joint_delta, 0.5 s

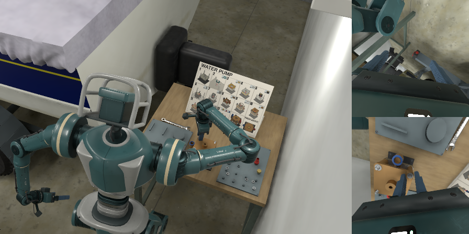R joints 83 61 -87 113 -94 89 -62, 419 -265 923, 0 0 -100, 92 40 0, 22. L joints 5 57 -119 62 -103 -66 -159, 83 390 557, 61 -46 -64, 18 87 -46, 110. Torso joints 384. Base. Camera -761 -391 2283, 67 15 -72, 27 -96 6

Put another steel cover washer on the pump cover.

R526591532531539539461503 L500500500500500500500500 B500500500
